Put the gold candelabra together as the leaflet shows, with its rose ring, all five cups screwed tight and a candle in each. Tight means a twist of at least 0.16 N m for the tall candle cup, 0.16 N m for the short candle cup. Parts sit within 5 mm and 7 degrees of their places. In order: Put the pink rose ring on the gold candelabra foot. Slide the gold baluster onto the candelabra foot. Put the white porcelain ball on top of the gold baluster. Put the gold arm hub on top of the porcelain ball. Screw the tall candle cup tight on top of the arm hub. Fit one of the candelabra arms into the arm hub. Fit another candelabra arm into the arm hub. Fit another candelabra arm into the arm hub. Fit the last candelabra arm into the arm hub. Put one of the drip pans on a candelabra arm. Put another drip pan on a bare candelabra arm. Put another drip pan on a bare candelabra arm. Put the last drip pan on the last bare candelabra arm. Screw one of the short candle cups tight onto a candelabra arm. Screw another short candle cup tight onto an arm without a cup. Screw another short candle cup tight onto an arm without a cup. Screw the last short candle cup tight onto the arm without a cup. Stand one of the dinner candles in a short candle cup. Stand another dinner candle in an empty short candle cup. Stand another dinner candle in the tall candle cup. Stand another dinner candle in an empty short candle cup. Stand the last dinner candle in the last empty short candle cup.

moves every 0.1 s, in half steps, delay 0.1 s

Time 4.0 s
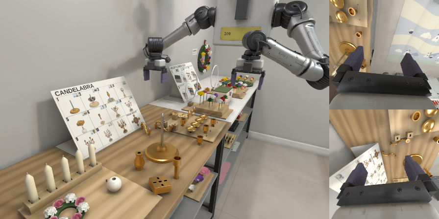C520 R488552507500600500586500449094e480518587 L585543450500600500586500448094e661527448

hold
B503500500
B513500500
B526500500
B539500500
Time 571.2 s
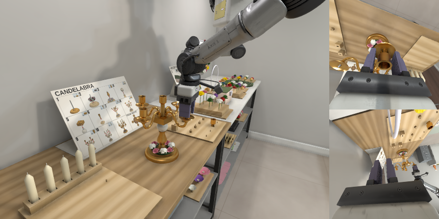C520 R533542579470582451585500448014e627513611 L520562417498600502459501409037e567469367

L500500500500500500505
L500500500500500500505
L500500500500500500505
L500500500500500500505
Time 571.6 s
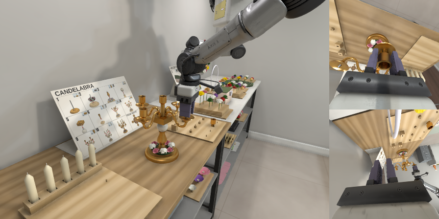C520 R533542579470582451585500448014e627513611 L520562417498600502459501409029e567469367

L500500500500500500505
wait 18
L500500500500516500500
L500500500500548500500
L500500498500572500500
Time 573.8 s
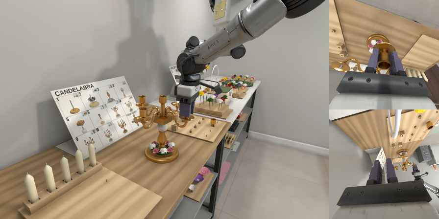C520 R533542579470582451585500448014e627513611 L520562417498600502447501416029e567469367

L500500498498582502500
L500500500498584502500
L502500500498586502500
L502500500500584502500
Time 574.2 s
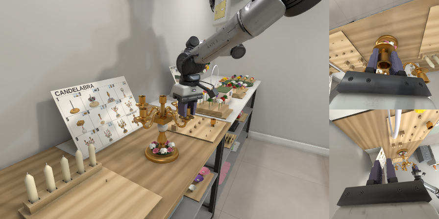C520 R533542579470582451585500448014e627513611 L520562417498600502409499460029e566468367

L500500500498584502500
L500500500498584502500
L500500500498586502500
L500500500500584502500
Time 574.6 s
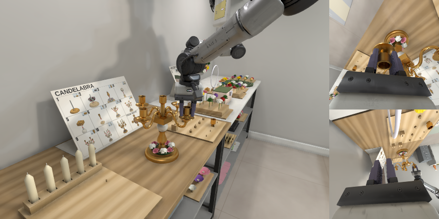C520 R533542579470582451585500448014e627513611 L520563417499600501402499518029e565467367

L500500500500584502500
L498500500500584502500
L498500500500586502500
L498500500499584504500
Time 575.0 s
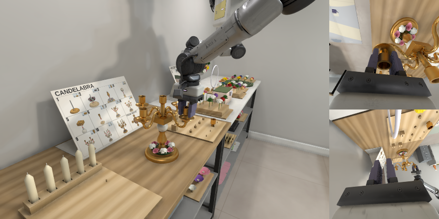C520 R533542579470582451585500448014e627513611 L520563416500600501429499570029e564467367

L498500500499584504500
L498498500500584502500
L498498500500586502500
L498500502502586502500
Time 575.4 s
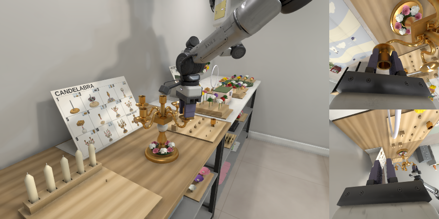C520 R533542579470582451585500448014e627513611 L520563416500600500481500598029e563466367

L500500502502584502500
L498500502500584502500
L500500500500570502500
L498500500500538502500
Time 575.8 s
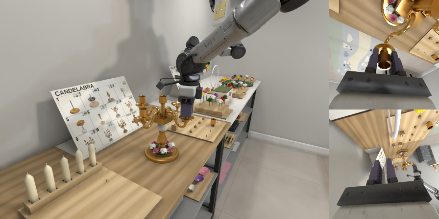C520 R533542579470582451585500448014e627513611 L520563416499600501537500593029e563466367

hold
hold
L500500500500500500517
hold
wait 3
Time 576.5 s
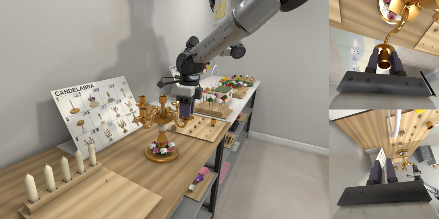C520 R533542579470582451585500448014e627513611 L520563416499600501541500591031e563466367

hold
hold
L500500500
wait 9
L500500500500488500500
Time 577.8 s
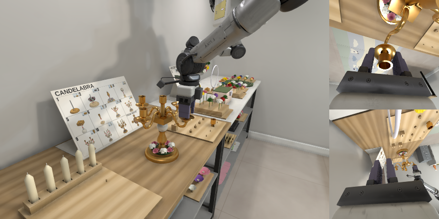C520 R533542579470582451585500448014e627513611 L520563416499600501541500591046e563466367

L500500500500464500500
L500500500500444498500
L500500500502436498500
L500500500502434500500
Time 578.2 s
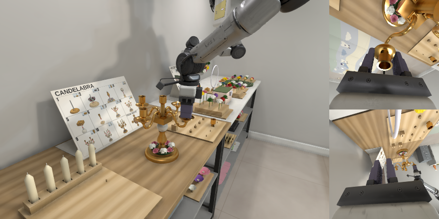C520 R533542579470582451585500448014e627513611 L520563416499600501509499600046e563466367

L502500500500434500500
L502500502500434498500
L500500502502436498500
L500500500502436500500
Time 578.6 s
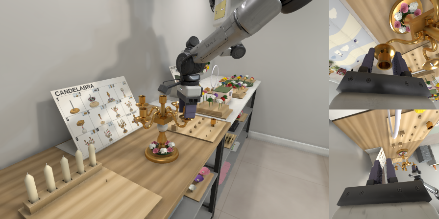C520 R533542579470582451585500448014e627513611 L520563417499600501463499593046e564467367

L500500500500434500500
L500500500500434498500
L500500502502434498500
L500500500502434498500
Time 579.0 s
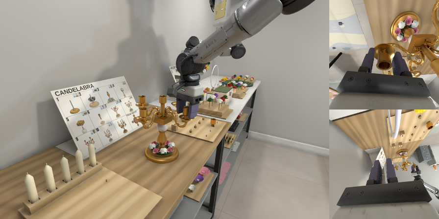C520 R533542579470582451585500448014e627513611 L520563417499600502425498567046e564467367

L500500500500436498500
L498500500500436500500
L500500502500434500500
L500500500502434500500
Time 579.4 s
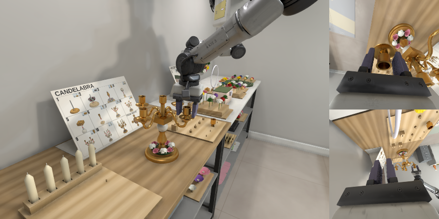C520 R533542579470582451585500448014e627513611 L520562417499600502403498526046e565468367

L500500500502434498500
L500500500500434498500
L500500500500436498500
L502500500502436498500
